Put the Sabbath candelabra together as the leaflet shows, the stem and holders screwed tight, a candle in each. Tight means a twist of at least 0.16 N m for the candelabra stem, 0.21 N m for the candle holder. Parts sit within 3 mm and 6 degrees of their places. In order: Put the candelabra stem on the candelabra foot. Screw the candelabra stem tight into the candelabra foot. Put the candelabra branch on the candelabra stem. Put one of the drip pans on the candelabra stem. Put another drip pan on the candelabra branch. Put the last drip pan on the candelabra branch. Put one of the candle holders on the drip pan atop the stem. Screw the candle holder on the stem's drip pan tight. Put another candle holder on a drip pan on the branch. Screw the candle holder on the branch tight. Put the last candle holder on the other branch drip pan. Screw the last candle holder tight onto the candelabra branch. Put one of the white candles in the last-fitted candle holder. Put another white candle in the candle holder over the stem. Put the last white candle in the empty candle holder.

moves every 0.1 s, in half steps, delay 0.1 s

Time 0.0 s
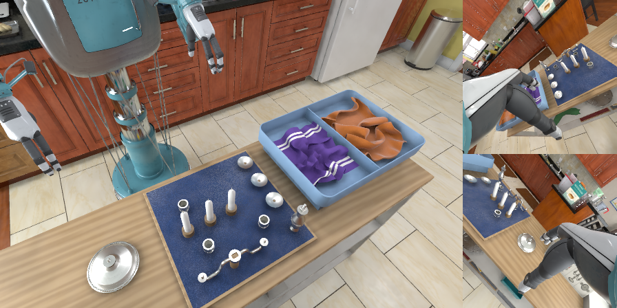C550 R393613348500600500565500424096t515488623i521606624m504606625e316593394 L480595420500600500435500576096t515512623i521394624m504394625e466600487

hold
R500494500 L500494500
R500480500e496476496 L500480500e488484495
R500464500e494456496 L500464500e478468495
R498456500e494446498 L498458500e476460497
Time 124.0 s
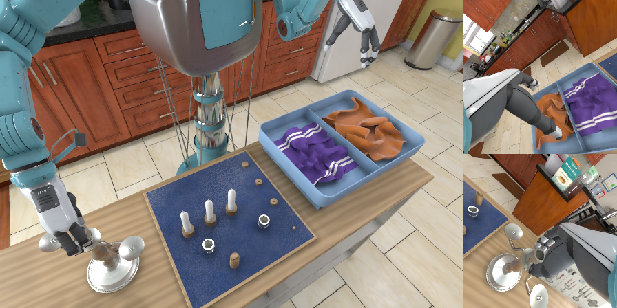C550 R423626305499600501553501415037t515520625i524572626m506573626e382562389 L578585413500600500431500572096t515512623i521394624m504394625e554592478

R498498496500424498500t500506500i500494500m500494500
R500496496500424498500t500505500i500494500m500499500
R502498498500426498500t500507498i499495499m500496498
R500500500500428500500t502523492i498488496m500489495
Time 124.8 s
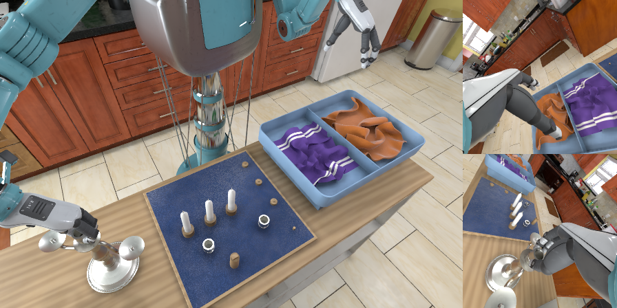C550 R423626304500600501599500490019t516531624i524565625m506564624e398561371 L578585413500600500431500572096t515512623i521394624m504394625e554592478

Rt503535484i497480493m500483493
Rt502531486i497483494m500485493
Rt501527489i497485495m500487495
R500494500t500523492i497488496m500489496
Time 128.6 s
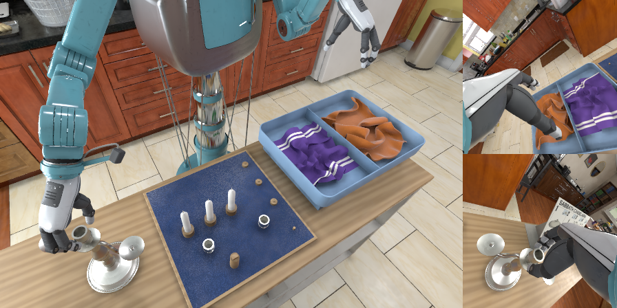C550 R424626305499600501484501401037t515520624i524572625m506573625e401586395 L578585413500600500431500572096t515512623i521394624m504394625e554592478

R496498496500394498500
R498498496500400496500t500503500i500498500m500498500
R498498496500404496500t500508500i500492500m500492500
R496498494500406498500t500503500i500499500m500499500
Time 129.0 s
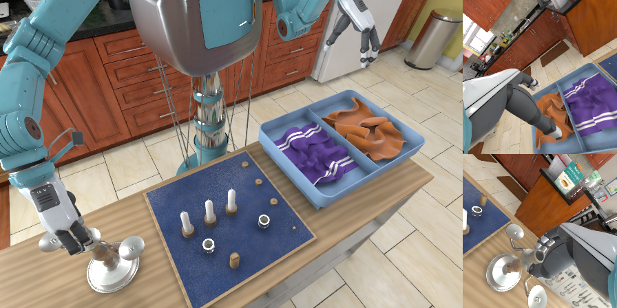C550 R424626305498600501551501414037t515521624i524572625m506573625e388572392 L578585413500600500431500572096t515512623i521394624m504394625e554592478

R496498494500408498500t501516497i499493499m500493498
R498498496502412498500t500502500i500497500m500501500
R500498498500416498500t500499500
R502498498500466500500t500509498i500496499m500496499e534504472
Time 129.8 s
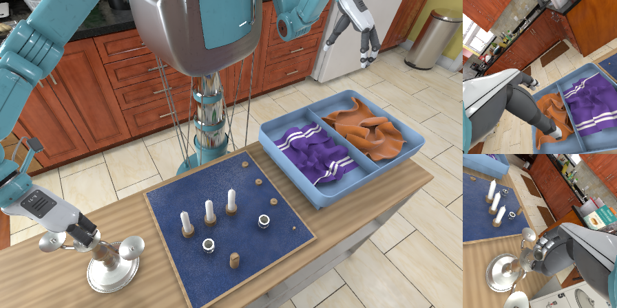C550 R423626305499600501585501448019t513531623i525565625m506565624e393569382 L578585413500600500431500572096t515512623i521394624m504394625e554592477

R500500502498604500500t508537482
R502500502498604500500e521552549
R502500502498608500500t508536482
R502500500498616500500t508534484i496481493
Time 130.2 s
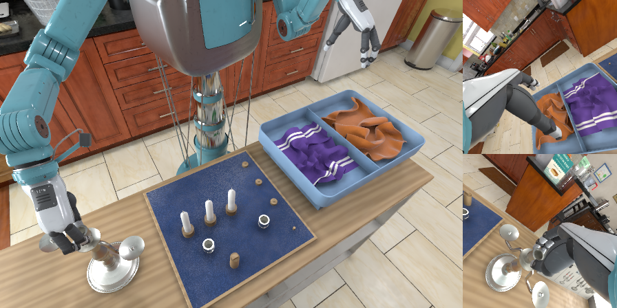C550 R423626305500600501527501404019t513531623i525565625m507565624e393579395 L578585413500600500431500572096t515512623i521394624m504394625e554592478

R504500500498620502500t508533485i496482493m498484493
R504502498498620502500t507532486i496483494
R502502498498620500500t507531487m499486494
R502500498500620500500t507531487
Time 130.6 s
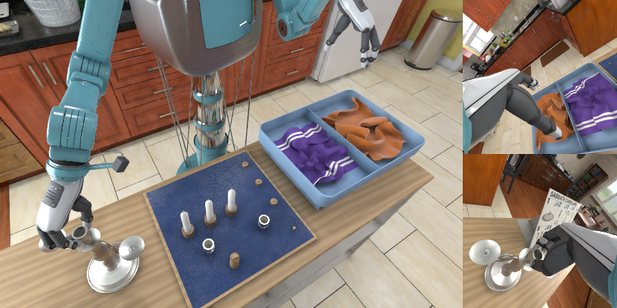C550 R424626305500600501455501411019t514531623i525565625m505564624e410591395 L578585414500600500431500572096t515512623i521394624m504394625e554592478

R502500496500620502500
R502500496500620504500t506531487m500488495
R502500496500620504500t503516495i498492498m500494498
R500500496498618502500t500501500i501500500m499500500
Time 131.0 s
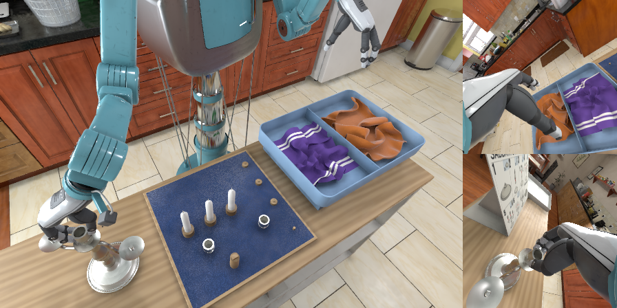C550 R424626305501600501403501477020t515530624i524565625m506564624e433589381 L578585414500600500431500572096t515512623i521394624m504394625e554592478

R500500498498572502500t500499500i500501500m500501500
R500500498500486502500t501499500i500502500m500501500e487510511
R498500500500418502500t501499500i500502500m500501500
R500500502498388500500t501498500i500502500m500502500
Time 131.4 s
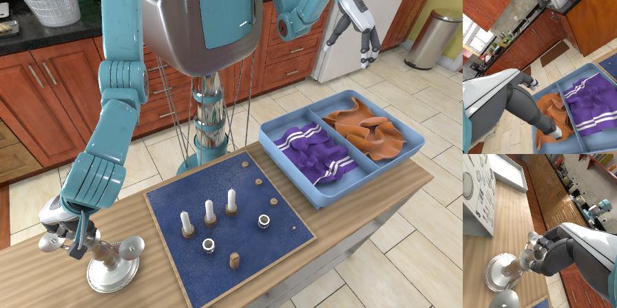C550 R424626304500600501401500511024t515528624i525568625m506566624e441582372 L578586413500600500431500572096t515512623i521394624m504394625e554592478

R500500502500382500500t500492500i500506500m500508500
R498500500500382500500t500491500i499504500m501509500e396526573
R496500498500382500500t500495500m501506500
R496498498500382498500m501500501
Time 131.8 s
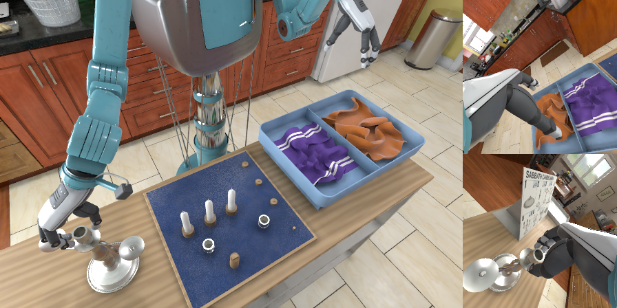C550 R424626305499600501426500432038t515520624i524573625m506574625e423592388 L578585413500600500431500572096t515512623i521394624m504394625e554592478

R498498500500382498500
R498498500500382498500
R496498498500384496500
R494498496500392496500
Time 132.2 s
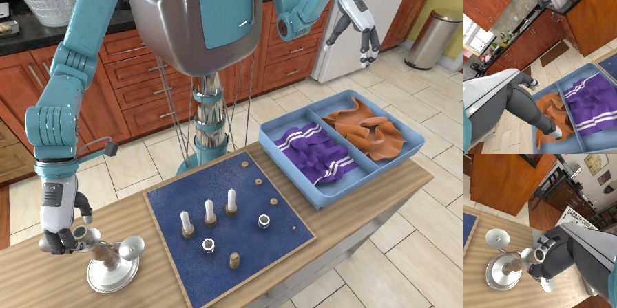C550 R424626306498600501493501400038t515520624i524573625m507573625e401587397 L578585413500600500431500572096t515512623i521394624m504394625e554592478

R494498494500398496500t500502500i500498500m500497500
R496498494500398498500t500508500i500492500m500494500
R498498494500398498500t500511500i500490500e508458435
R498496494500402498500t500506500i500495500m500494500
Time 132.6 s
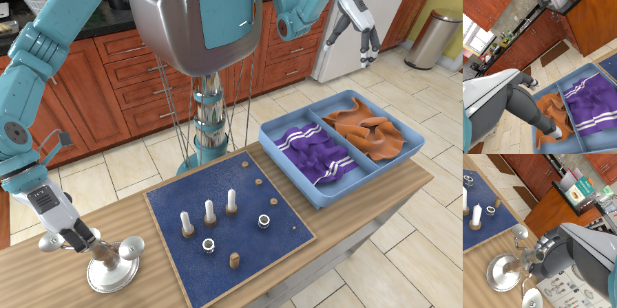C550 R423626305498600501572502431029t515524624i524568625m507569626e390574391 L578585413500600500431500572096t515512623i521394624m504394625e554592478

R498498496500406498500t500503500i500501500m500499500
R498496496500416498500t500508498i499495499m500495498
R498496498500450500500t501524492i498486496m499488495
R498496498500482500500t503537482i497478492m499482491
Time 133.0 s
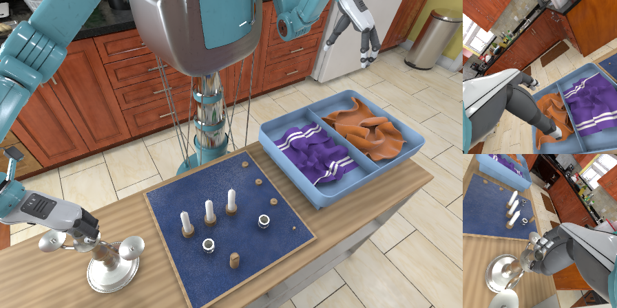C550 R423626305500600500599500487023t516528624i524566626m507566625e399567375 L578585413500600500431500572096t515512623i521394624m504394625e554592478

Rt503535484i497480493m499485493
Rt502529489i497483494m499487495
R500498498500510502500t502527490
R500498498500540502500t502526490m500488495
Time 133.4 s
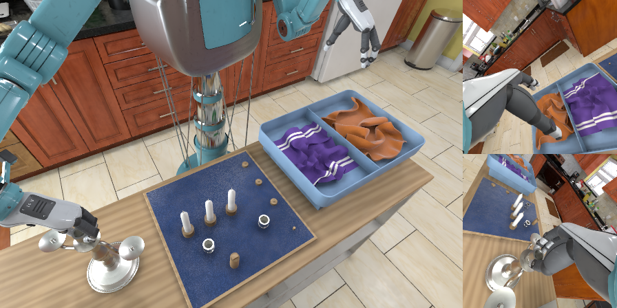C550 R423626305500600500600500491020t516530624i524565625m506565625e401566372 L578585413500600500431500572096t515512623i521394624m504394625e554592478

R500498500500570502500t501526490i498484495
R500498500498588500500t501527489e449532579
R500498500498596500500t501528488i498483494m500487495e473548580
R498498500498602500500t501527490i497484495m500488496
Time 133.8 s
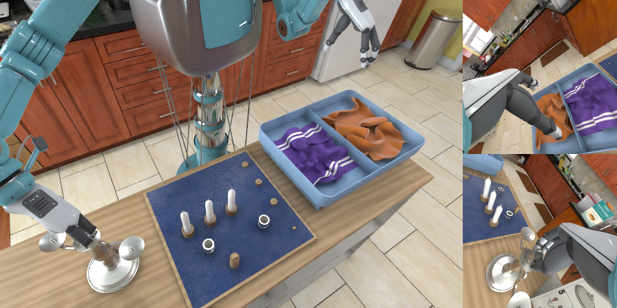C550 R423626305499600501582501443020t516530624i525565625m506564625e392570383 L578585413500600500431500572096t515512623i521394624m504394625e554592478

R500498500500604498500t501525491i497485495m500489496e510548558
R500498500498604498500t502524491i497486495
R500498500500608500500t502522492i497486496m499490496
R500498498500614502500t502521493i497487496
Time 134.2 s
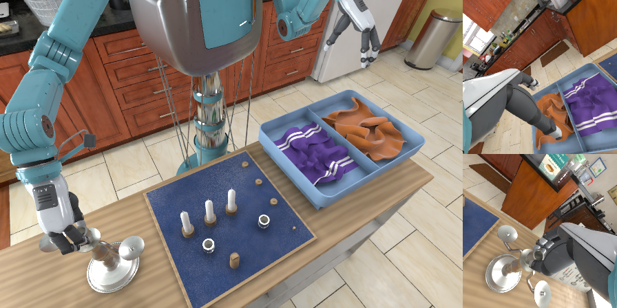C550 R424626305500600500521500402020t515530624i525564625m507565625e394581396 L578585413500600500431500572096t515512623i521394624m504394625e554591478

R500500498500620502500
R498500500498620502500
R498500500500620502500m500491497
R498500500500620502500t502523492
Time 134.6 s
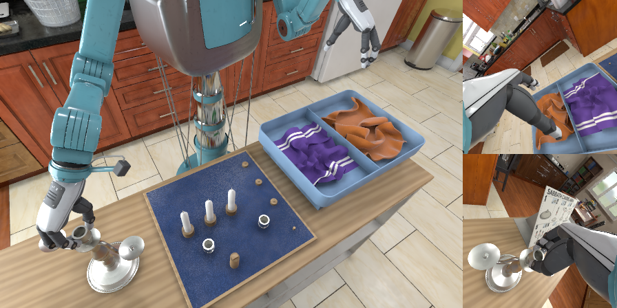C550 R424626305501600500439500421020t515529624i524564626m506564625e412591394 L578585413500600500431500572096t515512623i521394624m504394625e554591478

R500500500500618502500t502524491i498486495m500490496
R500500500500618502500t502521493i498488496m500492497
R498500500500616502500t501509498i499495499m500496499
R498498500500610502500t500499500i500501500m500501500
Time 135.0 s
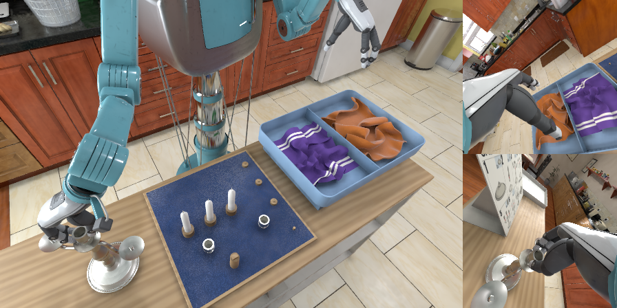C550 R424626304501600500400501496020t515529624i524564625m506564625e435588380 L578585413500600500431500572096t515512623i521394624m504394625e554591478

R500498500500546502500t500499500i500502500
R500500500500458500500t500499500i500502500m500502500
R498500502500402500500t500498500i499502500m500502500e436568574
R500500504500384500500t500496500i499505500m500504500
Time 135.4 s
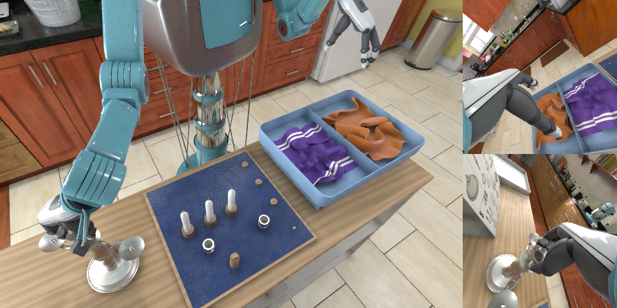C550 R424626304500600500400500506025t515526624i524566626m506567625e441583373 L578586413500600500431500572096t515512623i521394624m504394625e554591478

R500502502502380500500t500493500i500507500m500507500
R500502500502380500500t501495500i500505500m500505500e394522571
R498500500500380500500
R498500500500380498500t501500500m501500500
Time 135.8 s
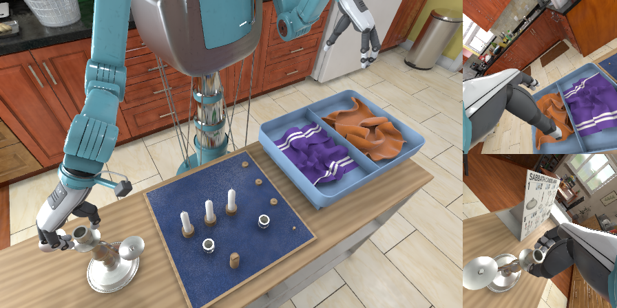C550 R424626305499600501430500428037t515520624i524573626m506573625e422592389 L578586413500600500431500572096t515512623i521394624m504394625e554592478

R498500500500380498500
R500498498500382498500
R500498498500386496500
R498498498500392496500
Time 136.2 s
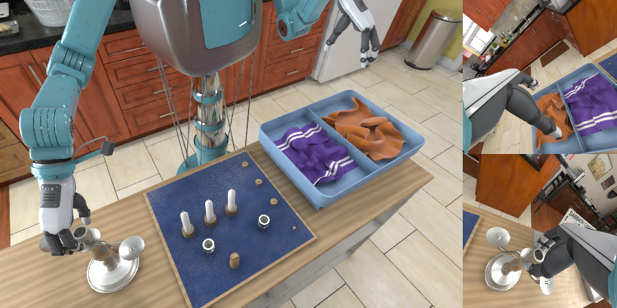C550 R424626305498600501509501400037t516521624i524573626m507573625e400586397 L578585413500600500431500572096t515512623i521394624m504394625e554592478

R498498498500396496500t500505500i500494500m500495500
R498496496500396498500t500510500e489450445
R498496494500398498500t500505500i500494500m500495500
R500496496500402498500t499504500i500493500m500494500
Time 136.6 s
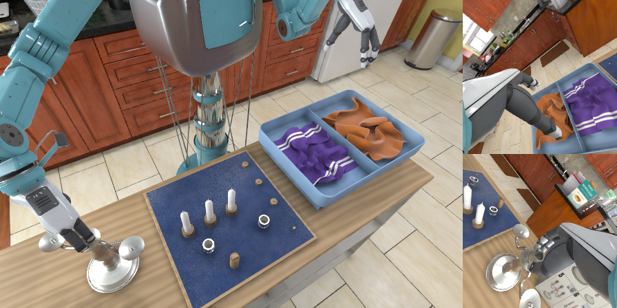C550 R423626305498600501569502428029t516525624i524569626m507569626e391574390 L578585413500600500431500572096t515512623i521394624m504394625e554592478

R500498498500406498500t499499500m500494500
R500498498500442498500t501515496i499492498m499494498
R498498500500512500500t503531488i498486494m499489494
R498498502500568502500t504537484i497483493m499487493
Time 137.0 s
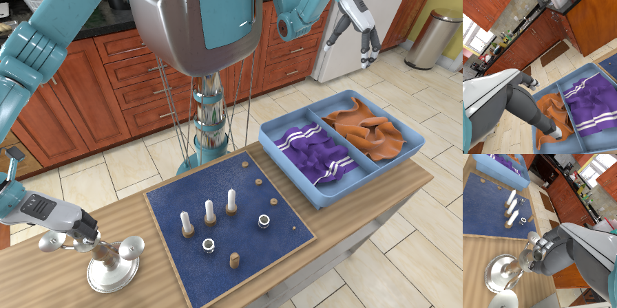C550 R424626304500600500598500481023t515527625i524565626m507564626e398567375 L578586413500600500431500572096t515512623i521394624m504394625e554592478

R500498504500592500500t504532487i497484494m500489495e459536579
R502496502500600500500t506535485i497480493m499485493e483550577
R502496502498604500500t507536483i497479492m499483492
R502496502498608500500t507534484i497480493m499484493e517552555
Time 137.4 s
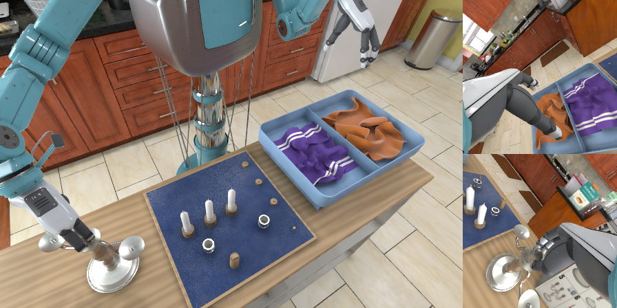C550 R423626305499600502564502424019t513530624i524565625m506564625e392574389 L578585413500600500431500572096t515512623i521394624m504394625e554592478

R502496500498610500500t506530487i497482494m500487494
R502496500498614500500t506528489i498483494m501488495
R502498500496618502500t506527490
R502498500496620502500t505525491i497484495m500489496
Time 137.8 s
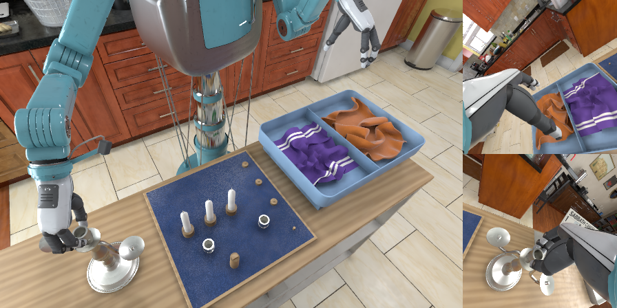C550 R423626305500600501490501401019t514531624i525566626m506564625e399585397 L578585413500600500431500572096t515512623i521394624m504394625e554591478

R504498498498622500500t505523492i497486496m499490497
R504498498500622500500t505522492m499491497
R504498498500620502500i498487496m500492497
R504498498500618504500t505521493
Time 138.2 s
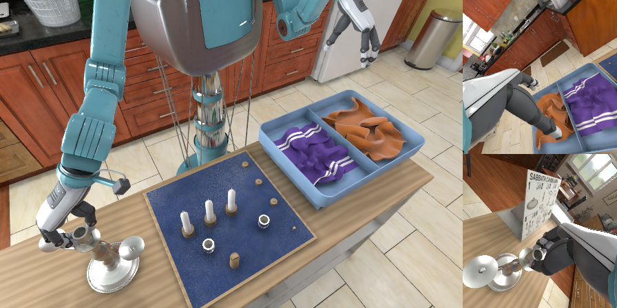C550 R424626305501600501424501435020t515530624i524565626m506564625e421592390 L578585414500600500431500572096t515512623i521394624m504394625e554591478

R502498496500618504500t503513496i498492498m500495498
R502498496498618502500t500502500i500499500m500499500
R502498496498588502500t500499500i500501500m500501500
R500498498500504502500i500502500m500501500
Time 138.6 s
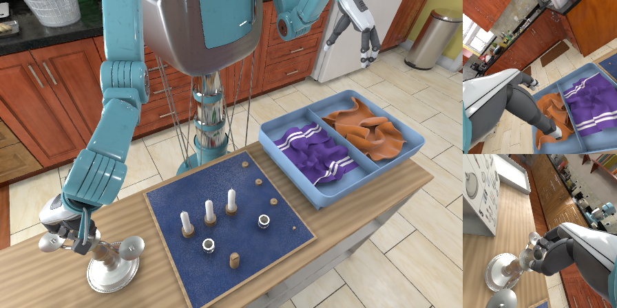C550 R424626305501600500401501516021t514529624i524566626m506564625e441583373 L578585414500600500431500572096t515512623i521394624m504394625e554591478

R500498498500428500500t501499500i500502500m500501500e455554555
R500500500500390500500t501498500i500503500m500502500
R498500500500382500500t501492500i500506500m500507500
R498500500500382500500t501492500m500508500
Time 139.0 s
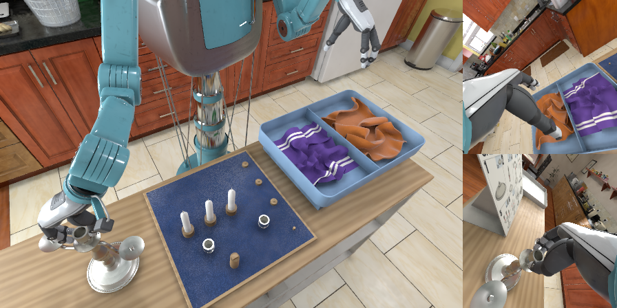C550 R424626304500600500401500484026t514527624i524568626m506567626e435589380 L578586414500600500431500572096t515512623i521394624m504394625e554592478

R498500502500382500500t501495500m500505500e392512567
R498500502500382500500t500499500i500501500m500501500
R498500500500382498500
R498498498500382496500
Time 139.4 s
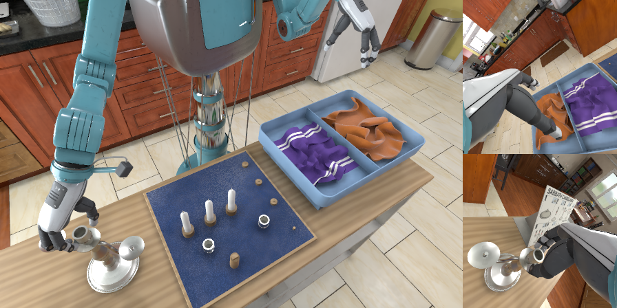C550 R424626305498600501458500409039t515520624i524573626m506574626e414592394 L578585413500600500431500572096t515512623i521394624m504394625e554592477

R496498496500384498500
R496498496500388498500
R496498496502392496500t500503500i500496500m500497500
R496498496502396496500t500508500i500493500m500492500e477444451
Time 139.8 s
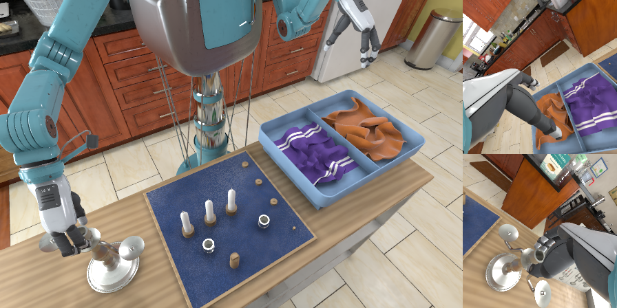C550 R424626305498600501540501408038t515520624i524573626m506573626e394581396 L578585413500600500431500572096t515512623i521394624m504394625e554592478

R496498494500398496500t500511500i500493500
R498496494500402498500t500505500i500493500
R498498496500408498500t500504500i500495500m500500499
R500498496500416498500t500508497i499494498m500495498
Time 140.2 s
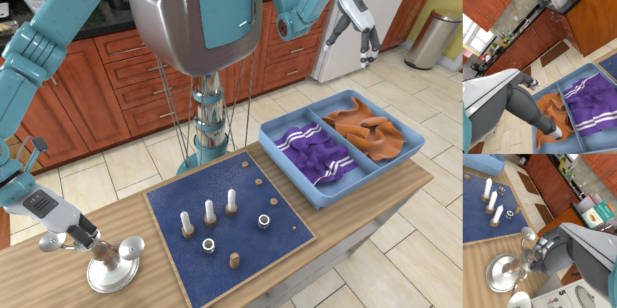C550 R423626305499600501591501458024t516528625i524566626m506567626e393571383 L578585413500600500431500572096t515512623i521394624m504394625e554592478

R500496498500444500500t502524491i498488495m500488495
Rt503537483i497482492m499481492
Rt503538482i497481493m499482492
R500496498498500500500t502532486i497484494m499484493
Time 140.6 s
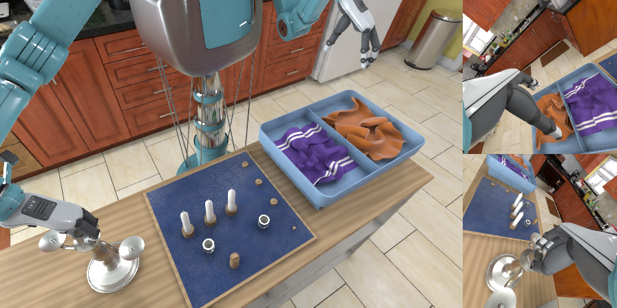C550 R423626305499600501599501490019t516530624i525564625m505565625e401566372 L578585413500600500431500572096t515512623i521394624m504394625e554592478

R500496498t501527490i497486496m501487495
Rt501525491i497487496m501488496
R500496498500504500500t501527489i497485495m501487495
R500498500500532500500t500521493i497488497m500489496
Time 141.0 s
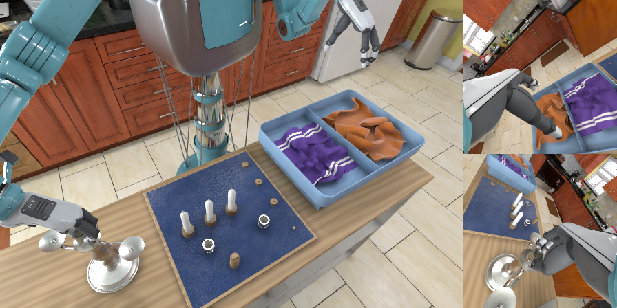C550 R423626304500600500599500490020t516530624i525564625m506565625e401566372 L578585413500600500431500572096t515512623i521394624m504394625e554592478

R500498500500566500500
R500498502500586500500t501522492i497488496
R500498500500596500500t502521493i498490496m499490496e469546580
R500498500500604500500t502519494i498491497m499491496e493556577
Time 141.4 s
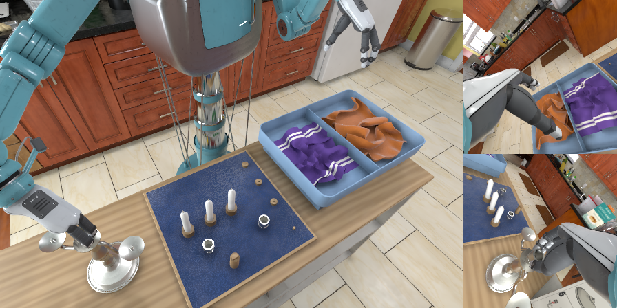C550 R423626305499600501584501445020t514529624i524564626m506565625e393570383 L578585413500600500431500572096t515512623i521394624m504394625e554592478

R498498500498608500500t503520494m500490496
R500498500498608500500t503524491i498488496m500488495e529552544
R500498500498612500500t503525491i498487496
R500498498500616500500
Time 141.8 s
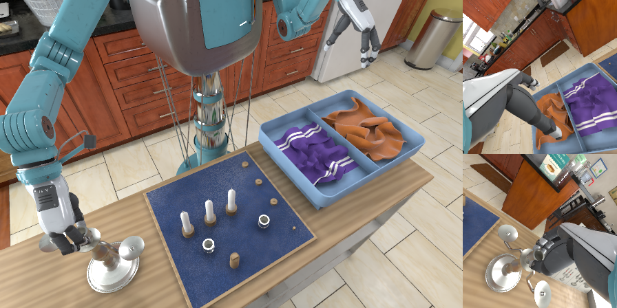C550 R424626305500600501521501402020t514530624i525564625m506565625e394581396 L578585413500600500431500572096t515512623i521394624m504394625e554591478

R500498498500620502500
R500498498500620502500
R500498498500620502500t504525491i497488496
R500498500500618502500t504524491i497489496
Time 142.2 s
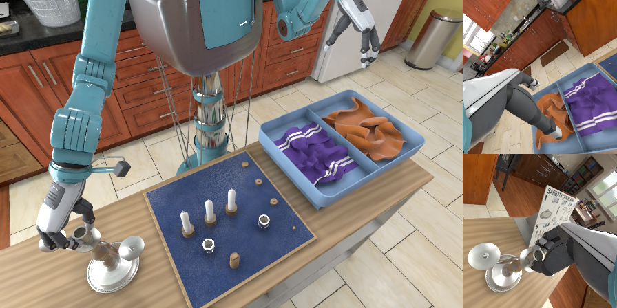C550 R424626305501600500448501415020t514529624i525563625m506565625e413592394 L578585413500600500431500572096t515512623i521394624m504394625e554591478

R500498500500618502500
R500498498502618502500t504520494i498491497m500491497
R500498498502618502500t501508498i499496499m500496499
R500498498502612502500t500499500i501500500m500501500
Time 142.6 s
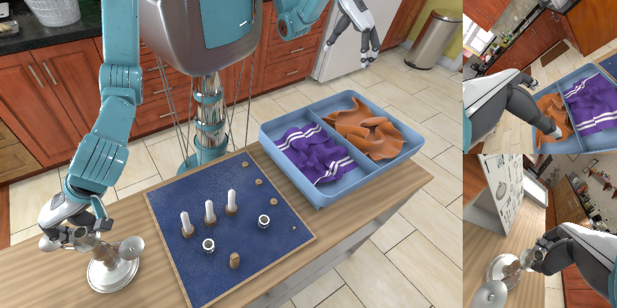C550 R424626304501600500400501495020t514529624i525564625m506565625e436589380 L578585413500600500431500572096t515512623i521394624m504394625e554591478

R500498500500546502500t500499500i500501500
R500498502500458502500t501499500i500502500m500501500e472532532
R498500504502402500500t501498500i500502500m500501500
R500500504502384500500t500496500i500505500m500504500
